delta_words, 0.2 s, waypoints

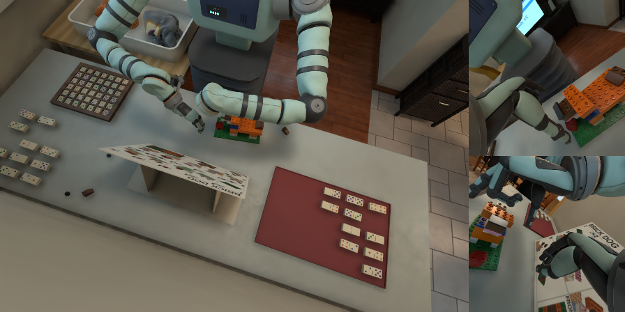R -81 724 414, 25 96 -10, 72 -26 -64, 8, tips 13 29 105, 17 49 106, 3 49 105. L 10 708 487, 7 100 -1, -13 0 -99, 61, tips 13 11 103, 13 -89 104, 5 -36 62. Base. Camera 1597, 6 92 39, 100 -6 0

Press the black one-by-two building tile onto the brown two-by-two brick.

R right 0 open 1t500500500i500500500m500500500 L close 10t500491501i500509502m500500500
